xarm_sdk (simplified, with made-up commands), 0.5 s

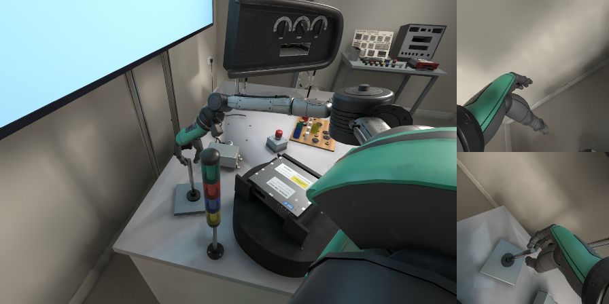R 530 -308 959, -1 0 -100, 60 80 -1, 17, tips 15 31 124, 24 63 125, 6 62 125, -10 40 66, -22 39 59. L 449 280 947, -1 0 -100, -82 -57 1, 96, tips 15 12 123, 21 -106 124, 4 -106 125, -13 -107 122, -28 -104 102. Base. Head -42 38. Camera 81 -58 1411, 56 -53 -64, -67 -74 3
right.set_servo_cartesian([529.9, -308.2, 959.0, -179.5, -0.2, 143.5])
right.set_gripper_position(146)
right.move_thumb(14.9, 31.0, 124.4)
right.move_index(24.1, 62.7, 125.4)
right.move_middle(6.1, 62.4, 125.1)
right.move_ring(-9.9, 40.3, 65.9)
right.move_little(-21.7, 38.9, 59.3)
left.set_servo_cartesian([449.1, 279.8, 947.1, 179.5, 0.4, -55.1])
left.set_gripper_position(850)
left.move_thumb(15.1, 12.0, 123.1)
left.move_index(21.1, -105.7, 124.2)
left.move_middle(4.0, -106.2, 125.3)
left.move_ring(-12.5, -106.9, 121.5)
left.move_little(-28.1, -104.4, 102.2)
base.move(0.0, 0.0, 0.0)
head.move(-41.9, 37.9)

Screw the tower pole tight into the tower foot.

right.set_servo_cartesian([531.4, -308.3, 959.3, -180.2, -0.2, 168.5])
right.set_gripper_position(37)
right.move_thumb(15.0, 39.6, 124.4)
right.move_index(23.2, 62.3, 125.6)
right.move_middle(6.1, 55.3, 124.8)
right.move_ring(-9.9, 40.0, 65.3)
right.move_little(-21.4, 38.9, 59.0)
left.set_servo_cartesian([449.2, 279.9, 946.9, 179.5, 0.5, -55.1])
base.move(0.1, 0.0, 0.0)
